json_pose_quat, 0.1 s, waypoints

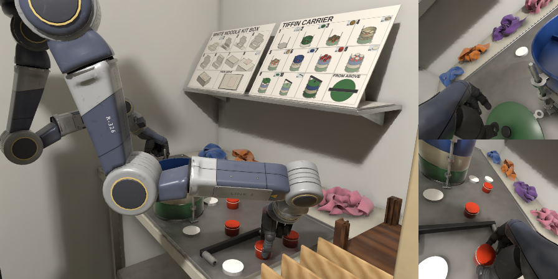R 457 -276 830, -13 11 -98, 64 77 0, 21, tips 15 21 124, 16 71 125, 6 44 72, -10 40 64, -21 39 58. L 419 230 901, 0 0 -100, -100 0 0, 14, tips 15 -27 124, 16 -67 125, 6 -44 74, -10 -40 66, -22 -39 59. Base. Camera -9 -741 1240, 54 81 -23, 83 -55 0
{"right": {"position": [0.457, -0.276, 0.830], "rotation": [0.082, -0.340, -0.936, -0.031], "gripper": 0.021, "thumb": [0.015, 0.021, 0.124], "index": [0.016, 0.071, 0.125], "middle": [0.006, 0.044, 0.072], "ring": [-0.010, 0.040, 0.064], "little": [-0.021, 0.039, 0.058]}, "left": {"position": [0.419, 0.230, 0.901], "rotation": [0.001, 0.708, -0.706, 0.002], "gripper": 0.014, "thumb": [0.015, -0.027, 0.124], "index": [0.016, -0.067, 0.125], "middle": [0.006, -0.044, 0.074], "ring": [-0.010, -0.040, 0.066], "little": [-0.022, -0.039, 0.059]}, "base": [0.000, 0.000, 0.000]}

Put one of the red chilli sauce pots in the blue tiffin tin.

{"right": {"position": [0.454, -0.271, 0.843], "rotation": [0.076, -0.343, -0.936, -0.028], "gripper": 0.006, "thumb": [0.016, 0.035, 0.121], "index": [0.017, 0.059, 0.123], "middle": [0.006, 0.044, 0.069], "ring": [-0.010, 0.040, 0.061], "little": [-0.020, 0.040, 0.056]}, "left": {"position": [0.420, 0.229, 0.901], "rotation": [0.001, 0.709, -0.705, 0.002], "gripper": 0.015, "thumb": [0.015, -0.026, 0.124], "index": [0.015, -0.068, 0.125], "middle": [0.006, -0.043, 0.073], "little": [-0.021, -0.038, 0.058]}, "base": [0.001, 0.000, 0.000]}
